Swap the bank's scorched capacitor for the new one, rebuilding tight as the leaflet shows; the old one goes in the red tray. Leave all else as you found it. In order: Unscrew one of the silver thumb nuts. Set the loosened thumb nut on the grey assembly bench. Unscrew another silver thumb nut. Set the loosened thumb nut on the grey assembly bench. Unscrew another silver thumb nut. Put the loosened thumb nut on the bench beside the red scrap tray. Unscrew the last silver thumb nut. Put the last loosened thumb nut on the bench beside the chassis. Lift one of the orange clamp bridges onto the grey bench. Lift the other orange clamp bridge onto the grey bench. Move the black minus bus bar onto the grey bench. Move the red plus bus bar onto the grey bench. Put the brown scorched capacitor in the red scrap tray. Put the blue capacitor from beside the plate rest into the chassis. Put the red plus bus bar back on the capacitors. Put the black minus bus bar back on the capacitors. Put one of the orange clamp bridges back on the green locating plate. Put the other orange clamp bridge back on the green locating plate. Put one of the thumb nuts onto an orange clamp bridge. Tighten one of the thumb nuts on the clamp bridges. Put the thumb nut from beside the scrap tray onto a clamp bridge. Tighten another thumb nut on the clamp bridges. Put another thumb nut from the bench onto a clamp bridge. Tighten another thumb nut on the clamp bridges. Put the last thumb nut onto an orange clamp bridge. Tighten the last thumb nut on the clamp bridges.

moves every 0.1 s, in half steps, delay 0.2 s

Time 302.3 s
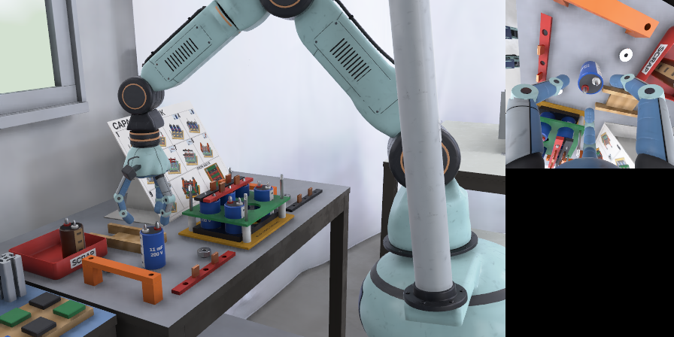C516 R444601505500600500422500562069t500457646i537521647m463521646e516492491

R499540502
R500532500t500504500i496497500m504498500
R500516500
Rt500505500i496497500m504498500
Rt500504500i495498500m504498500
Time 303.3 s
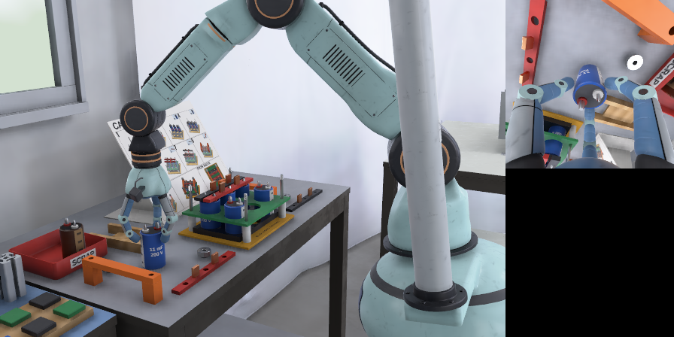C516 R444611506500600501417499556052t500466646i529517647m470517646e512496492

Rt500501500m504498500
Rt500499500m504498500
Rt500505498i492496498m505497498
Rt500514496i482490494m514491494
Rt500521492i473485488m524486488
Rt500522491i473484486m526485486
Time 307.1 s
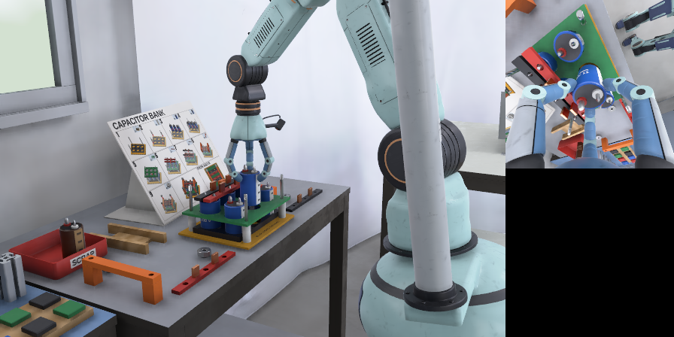C516 R496594553500600500498500400043t500470646i526515646m476515646e543480502

R500534500
R500534500
R500532500
R500526500
R500518500
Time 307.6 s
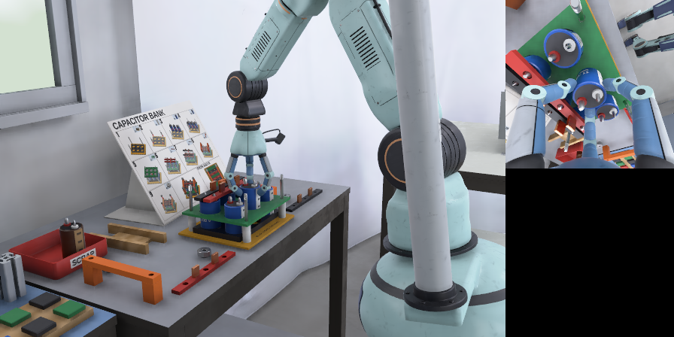C516 R496604553500600500498500400043t500470646i526515646m476515646e540482505

R500508500
hold
hold
R500504500499500504500i473484486m524486488
R502510501498498506500
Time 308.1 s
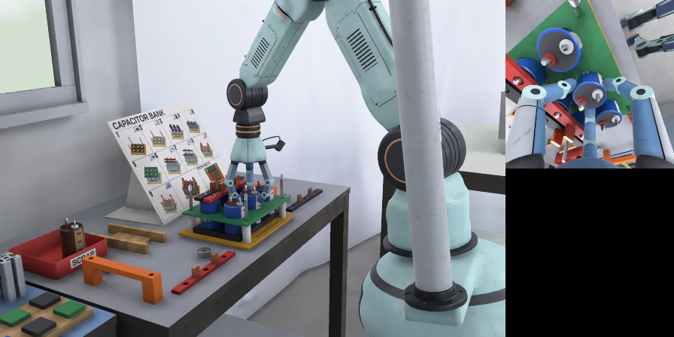C516 R496607553500600500498500400043t500470646i526515646m476515646e538484507

R502508501
R500506500t500516494i479487490m518489491
Rt500505499i493495498m507496498
Rt500499500i501500500m499501500
Rt500497500i503501500m498502500
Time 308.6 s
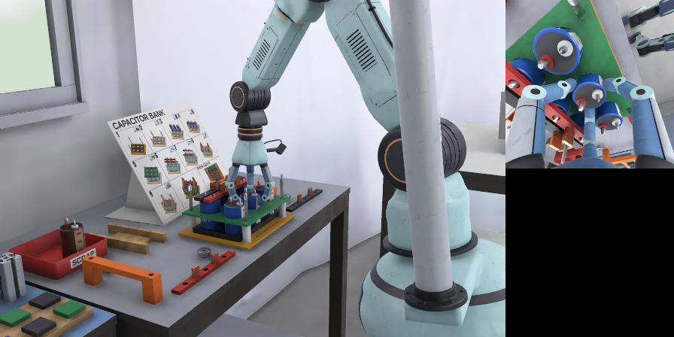C516 R496609554498600499499499400043t500469646i526515646m475514646e538484508

Rt500495500i504502500m496502500
Rt500491500i508504500m492505500
Rt500494500i506504500m492504500
Rm495503500
hold
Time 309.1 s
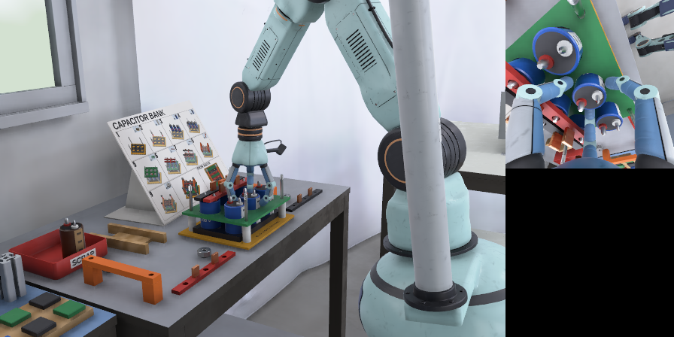C516 R496609554497600499499499400058t500462646i532518646m469518646e538484508

hold
R500482500
R499460497498502499500
R498436495498508499500
R493420489500516500500t500505500i496497500m505497500
R484420469500534500500t500511500i490494500m510494500
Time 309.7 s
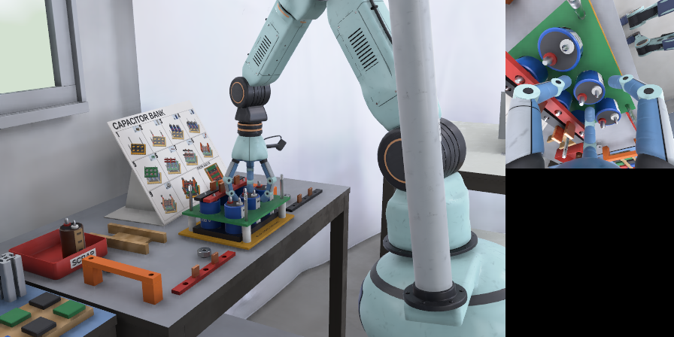C516 R496605553498600499498499400063t500460646i534520646m466520646e539483506

R474434442498556499500t500511500
R460468416497578497500t500511500i490495500m510494500
R452502398497594497500t500501500i498499500m502499500
R446526389496602499500t500508497i490494496m511494496
R447536388496604499500t500504500i497498500m504498500
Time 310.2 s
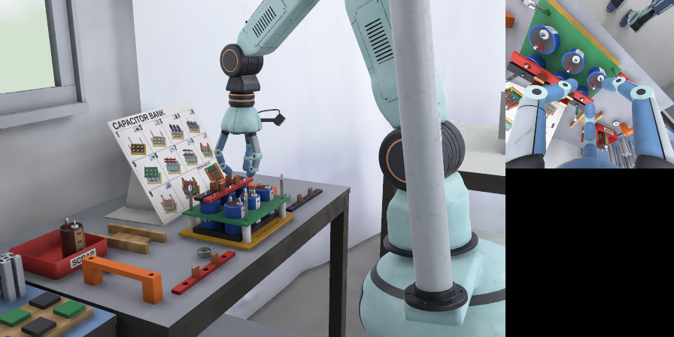C516 R491587541498600500457499410041t500472646i525514646m475514646e547476495

R449538388496604499500t500503501
R447540388498606499500t500499502i502501502m497501502
R448540390498604499500t500507497i490495496m509494496
R449542393498598499500t500501500i499499500m500500501
R458554409497578501500t500506498i494496498m507496497
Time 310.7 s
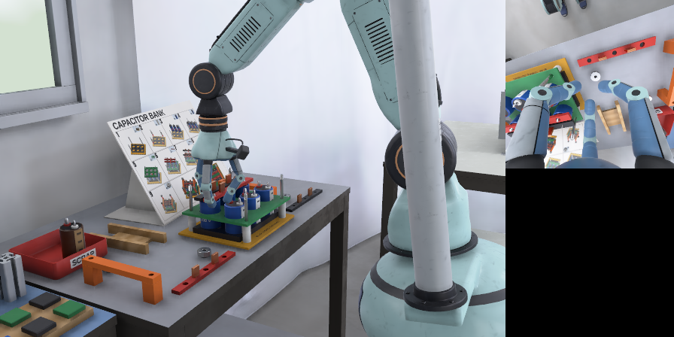C516 R477596510500600501401500486030t500477647i521512646m481511646e540478489

R469564432497554501500t500497502i504502503m496503502
R483560460497532501500i503502502
R491548484497514501500m495503502
R497526497
R500508500
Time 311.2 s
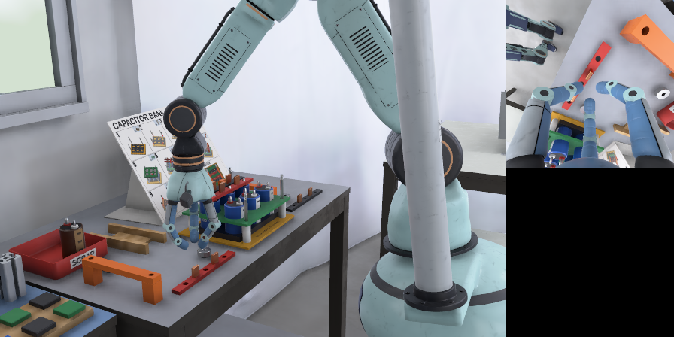C516 R468610489501600501412500548024t500479646i518510646m483510646e526484485

hold
hold
R500520500
R500540500
R500544500
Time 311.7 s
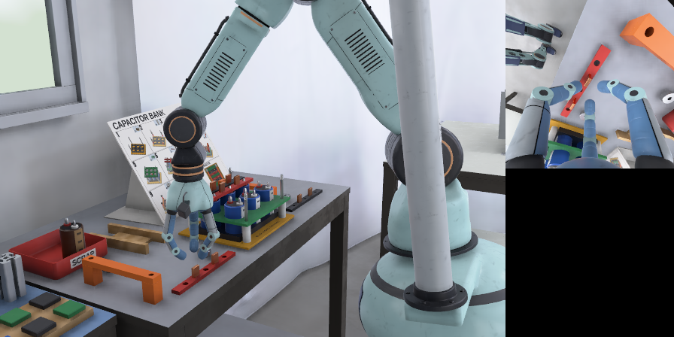C516 R467614488500600500413500550028t500478647i519511647m481511646e524485485

R503538499t500505500i496498500m504498500
R503524499
R500508500t500505500i496497500m504497500
R500502500t500505500i495497500m504497500
Rt500505500m504497500
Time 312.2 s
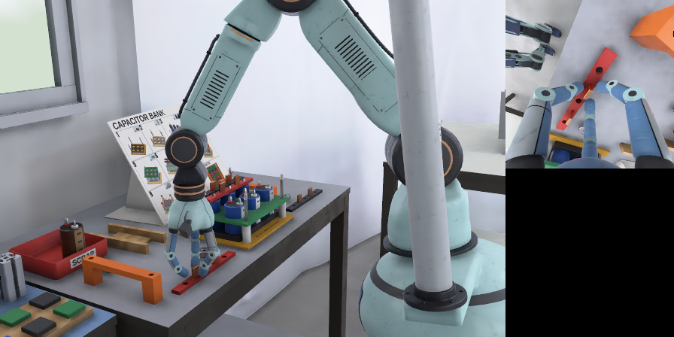C516 R467623488500600500413500550022t500481647i517510647m483510647e518490486

Rt500505500i495497500m504498500
Rt500505500i495497500m505498500
Rt500500499i495497500m505498500
Rt500499499i500500499m505497500
Rt500510496i490493494m508494495
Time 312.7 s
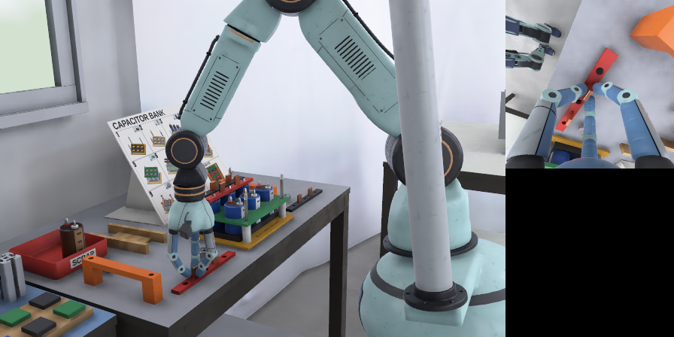C516 R467623488500600500413500550010t500487647i511507647m488507647e517490486

Rt500525486i475485480m523486481
Rt500535476i464478465m533479465
Rt500536472i465477462m533478462
R500496500i465477461m534478462
R500480500t500534474
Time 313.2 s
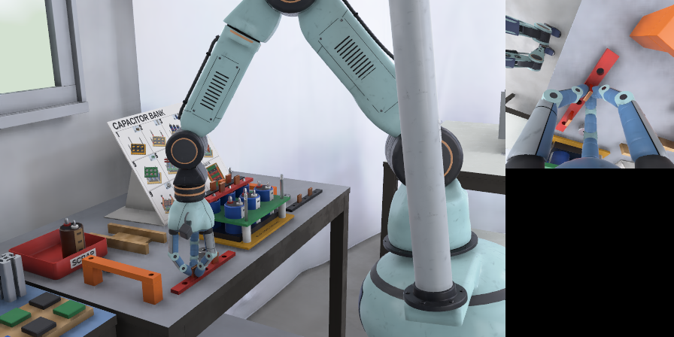C516 R467624488500600500413500550001t500490646i505506645m495505645e517490486

R499458502
R502426505502500501500
R506398513
R510384527
R515386546501500496500
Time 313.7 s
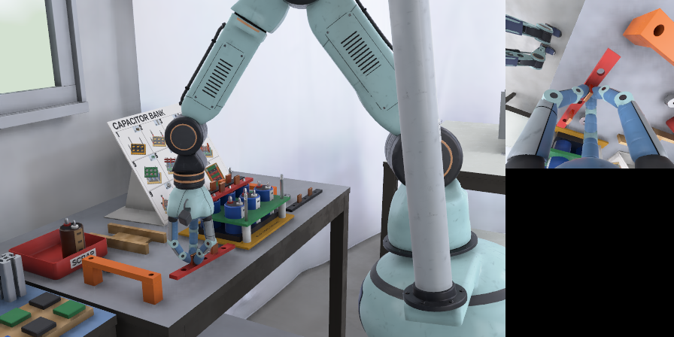C516 R467614489500600500413500550000t500490646i504506644m495506644e524485485

R524404570503498497500
R532422590503498497500
R540454608
R544482615503500497500
R544504622
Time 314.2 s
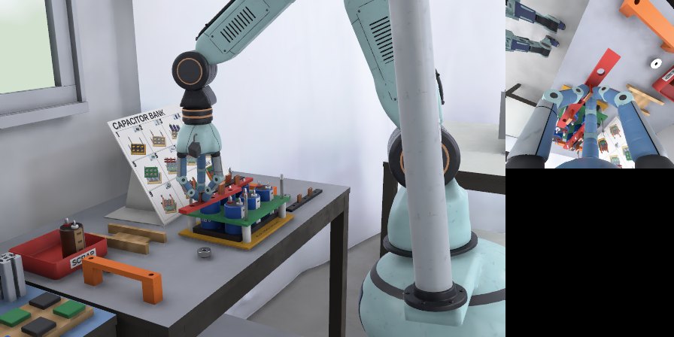C516 R473587504500600502413500549000t500490646i504506644m495506644e543476486

R542518619505500498500
R543528613
R540530603
R529524578
R519514549
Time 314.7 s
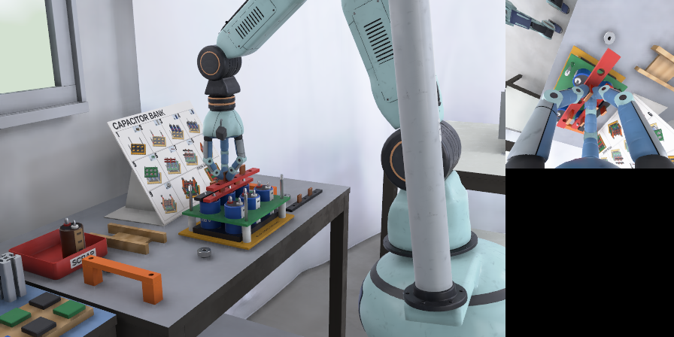C516 R484588535502600503413500549000t500490646i504506644m495506644e543477494

R510506525
hold
R499500502503500499500
R500500500
hold
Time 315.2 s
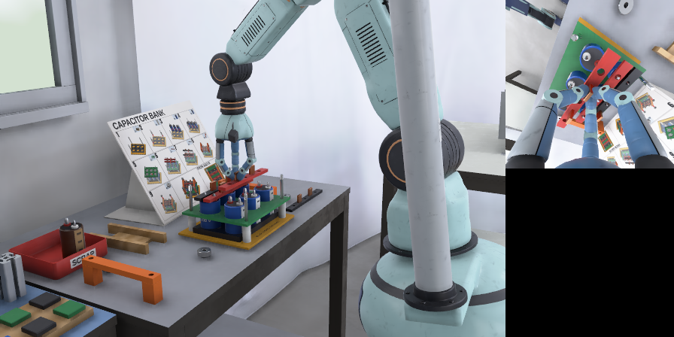C516 R489592548502600503413500549000t500490646i504506644m495506644e541479499

R500500500
R499510502501500496500
R499522502503498492500
R499524502
R500520500501500498500
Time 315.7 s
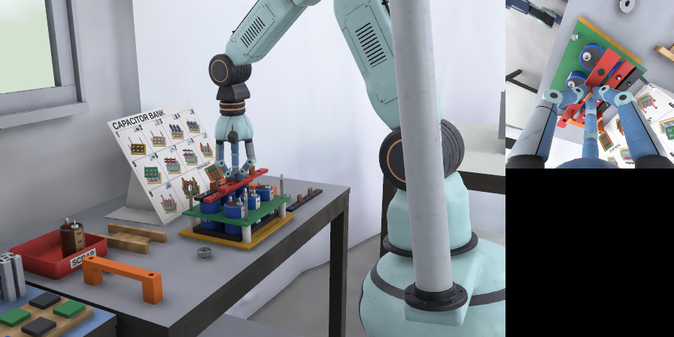C516 R489593548503600504413501549000t500490646i504506644m495506644e540480500

R500516500
R500512500
R500506500
hold
hold
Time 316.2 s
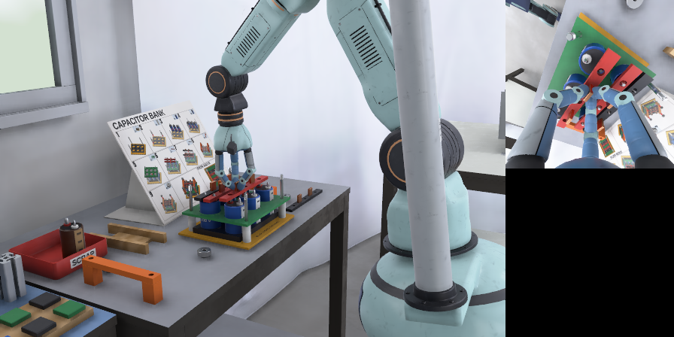C516 R489598548506600505412503548000t500490646i504506644m495506644e537482502

R501504498
R501508498
R500508500
R500508500499500502500t500527482i472481473m528482473
Rt500510495i489493493m511493493
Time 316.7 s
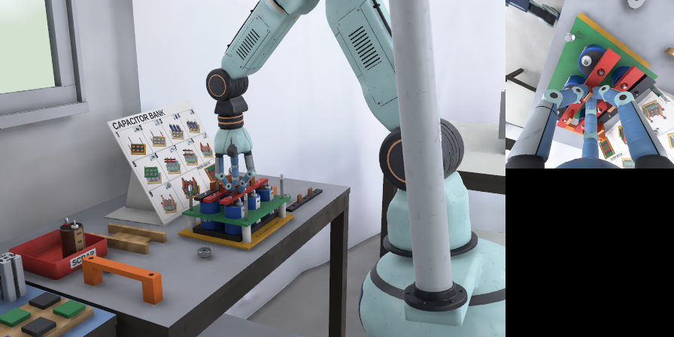C516 R489600548505600505412502548000t500490646i504506644m495506644e537482502

Rt500499500i501500500m499500500
Rt500497500i503501500m498501500
Rt500495500i504502500m496502500
Rt500489500i510504501m490504501
Rt500489500i513504501m488504501
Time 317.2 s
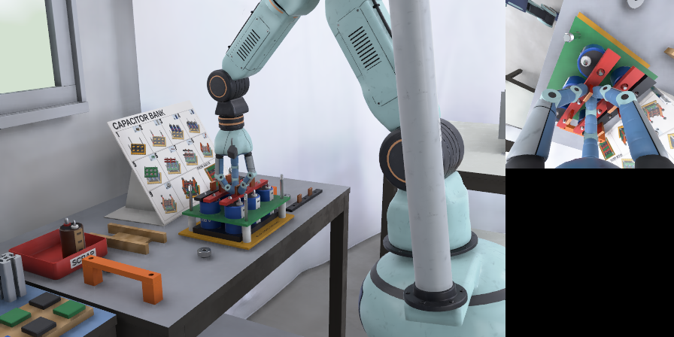C516 R488600548505600505412502548006t500487646i507508645m493507645e537482502

Rt500494500m491503501
Ri509503502
Ri507502502
Ri506502502
hold
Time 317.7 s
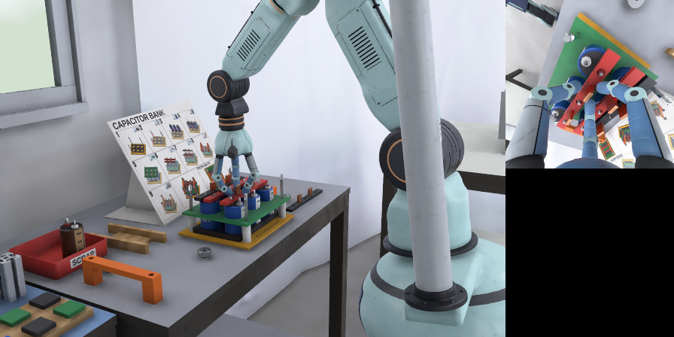C516 R489600548505600505412502548028t500477646i519511645m481511646e537482502

Ri505502502
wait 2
R500486500i504502502
R500468500i504502503
R504450506i499500500
R514440515i497499499
R530456534500502500500i496499498
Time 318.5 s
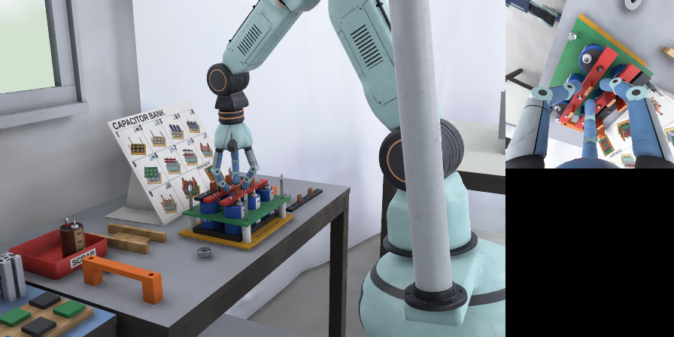C516 R489596548505600505412502548032t500477646i524513648m481511646e538481501

R546480555
R559504574497502501500
R570518584
R577522589499502502500
R577522589499502502500
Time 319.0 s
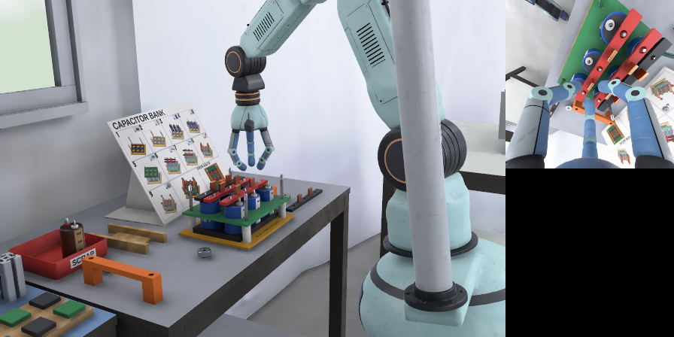C516 R500589562504600503413502549029t500477646i520512646m481511646e544480502

R575522588499502502500
R575526586499502502500
R572534585499502502500
R565544579499502502500
R552562561
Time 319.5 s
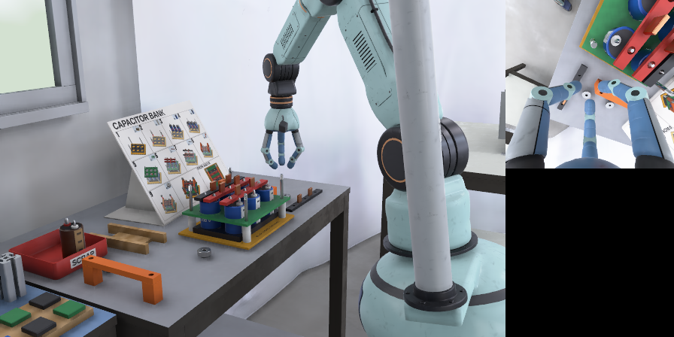C516 R520596587501600501414500551029t500477646i520512646m481511646e546485517

R533572537
R517562519
R506544506
R500522500500502500500
R499508497
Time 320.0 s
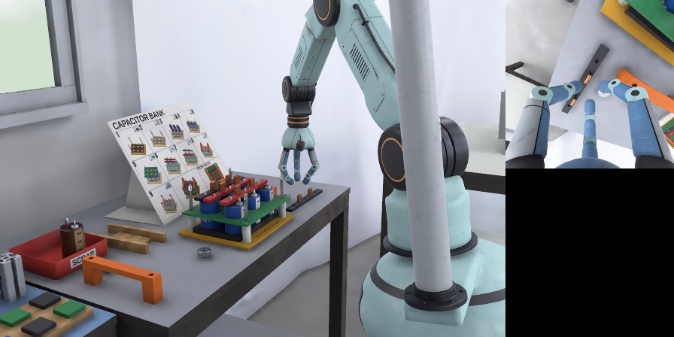C516 R530612599500600500414500552029t500477646i520512646m481511646e547495533

hold
hold
R500518500
R501538498
R500544500
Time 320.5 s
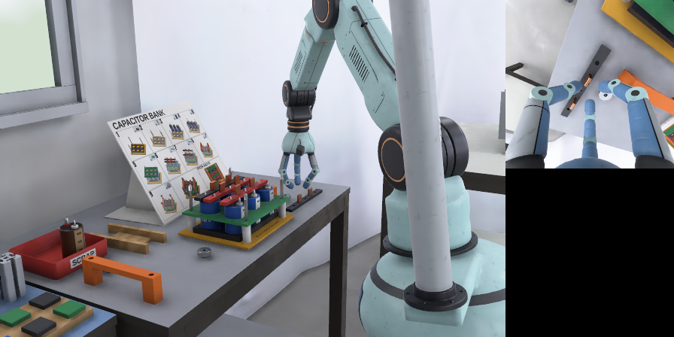C516 R530614599500600500415500552029t500477646i520512646m481511646e547496534

R500538500t500505500i497498500m503498500
R500524500
Rt500505500i497498500m503498500
R500502500t500505500i497498500m504498500
Rt500505500i497498500m504498500
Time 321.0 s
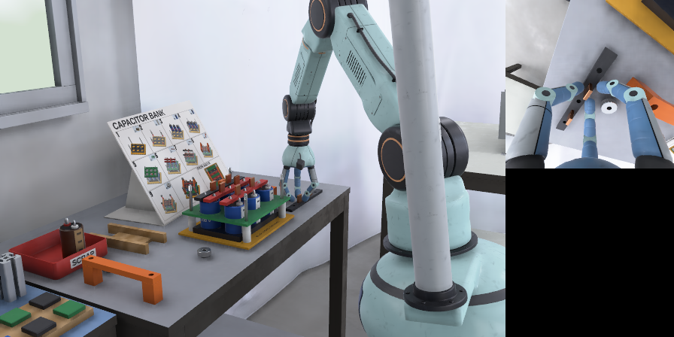C516 R530623599500600500415500552023t500482646i518510646m483510646e546501538

Rt500505500i497498500m504498500
Rt500505500i496498500m504497500
Rt500499500i496498500m504497500
Rt500499500i496498500m504497500
Ri496497500m499500500
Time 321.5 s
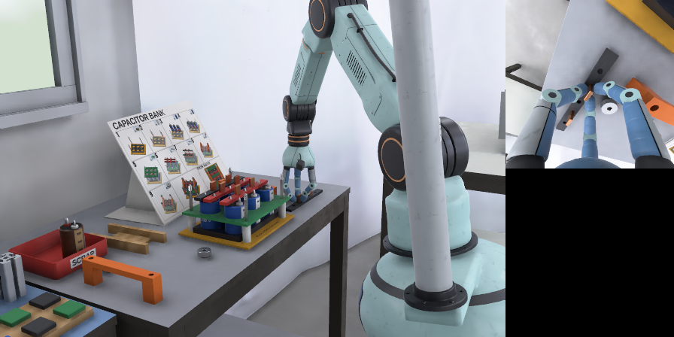C516 R530623599500600500415500552011t500488647i513508646m488507647e546501538

Rt500515493i485491490m516490489
Rt500528483i471483475m530482474
Rt500536473i465479462m537478460
R500496500i469479466m533478464
R500484500i468479465m534478463
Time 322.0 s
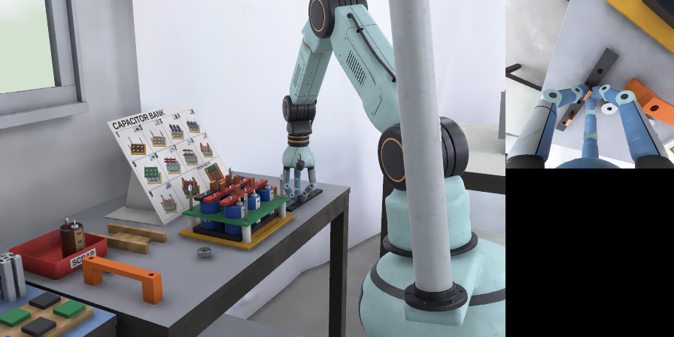C516 R530623599500600500415500552001t500489646i505506643m495505644e546501538

R500466500
R497438497
R494410494502498501500t500532475
R489398483503498499500
R480394472
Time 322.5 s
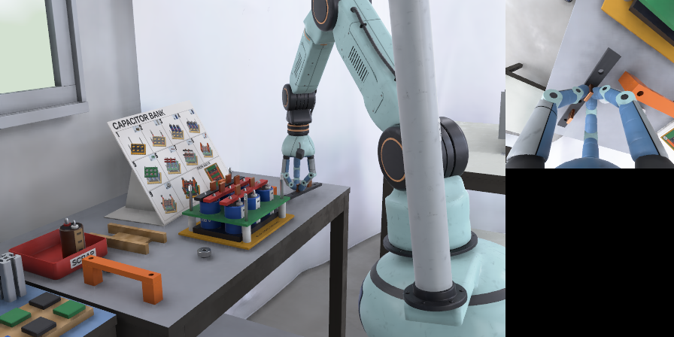C516 R530613599500600500415500552001t500491645i505506643m495506644e547497534

R467402456501498498500
R458414440501498498500
R448440424501498498500
R439460415
R435484409501500498500
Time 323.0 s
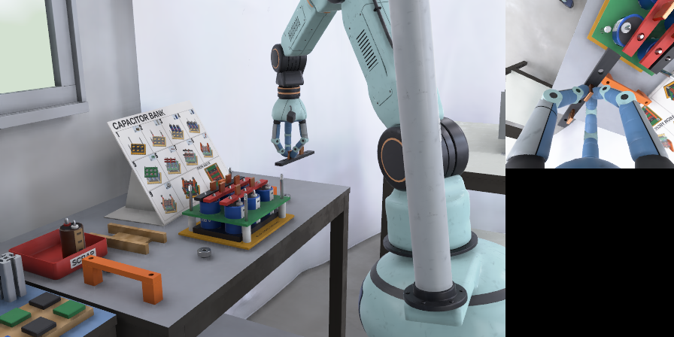C516 R522587587501600502414500551001t500491645i505506643m495506644e549484517

R434502406501500498500
R434516406501498498500
R435524409
R439526415500498500500
R447524424
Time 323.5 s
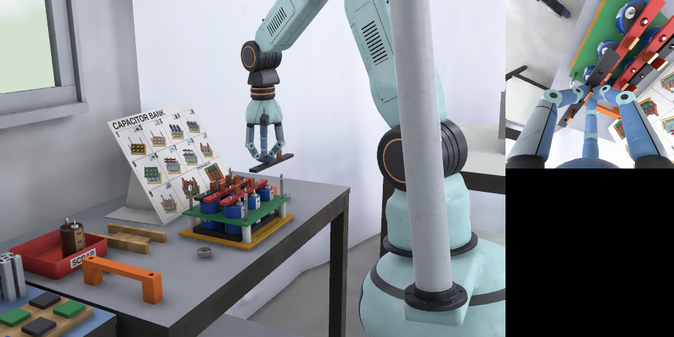C516 R505586561503600504413500550001t500491645i505506643m495506644e548478501

R461518444
R475512463
R489506483
hold
hold
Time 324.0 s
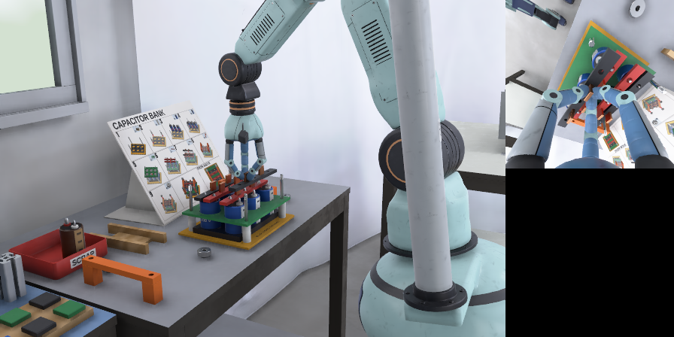C516 R494592545503600504413500549001t500491645i505506643m495506644e545477497

hold
R501508498501500496500
R501518498504500495500
R501522498503500497500
R500520500501500498500
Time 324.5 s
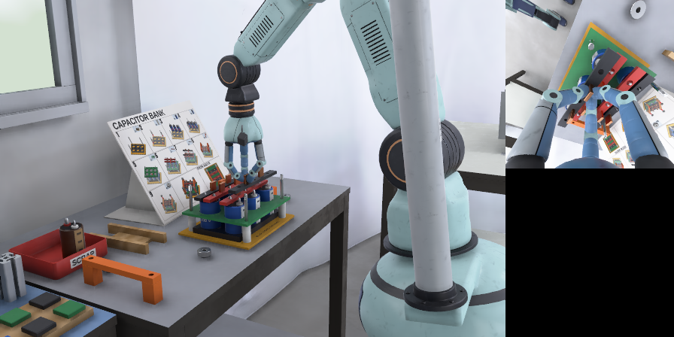C516 R494593545504600505413501549001t500491645i505506643m495506644e544478497

R500516500
R500512500
R500506500
hold
hold
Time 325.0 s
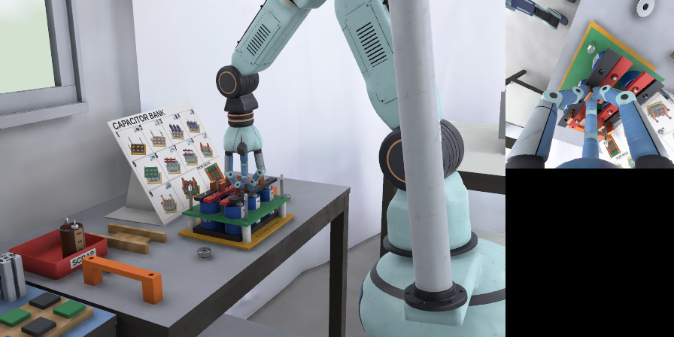C516 R494598545505600505413502549001t500491645i505506643m495506644e541479499

R500504500
R500510500501502498500
R501510498
R500508500t500526483i474482476m527482475
R500504500t500509495i490493493m511493493
Rt500499500i501500500m499500500
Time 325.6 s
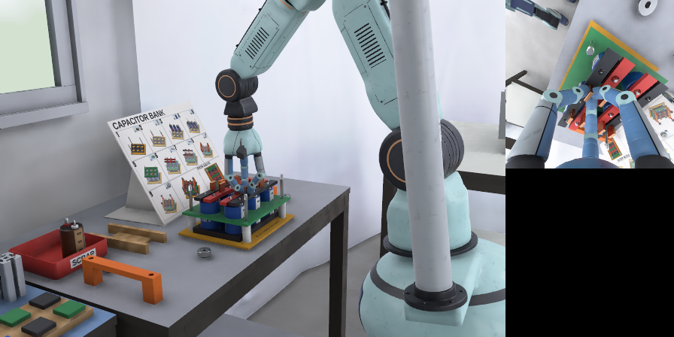C516 R494600545506600505413503550001t500491645i505506643m495506644e540480500

Rt500497500i503501500m498501500
Rt500496500i504502500m496502500
Rt500490500i509504501m490504501
Rt500489500i510504502m488504502
Rt500493501i509503503
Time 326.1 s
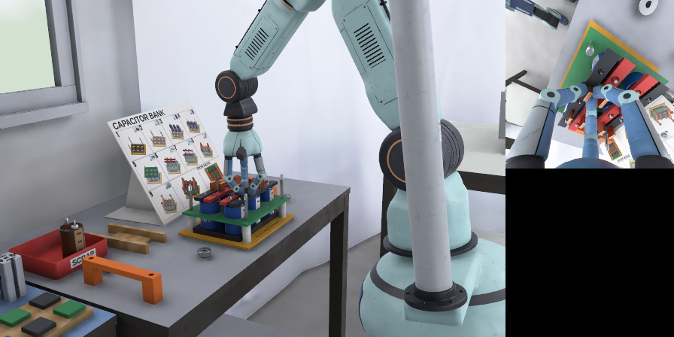C516 R494600545506600506413502550007t500487646i508508644m493508644e540480500

hold
Ri504500502
hold
Ri504501502
Ri505501502
hold
Ri506501502
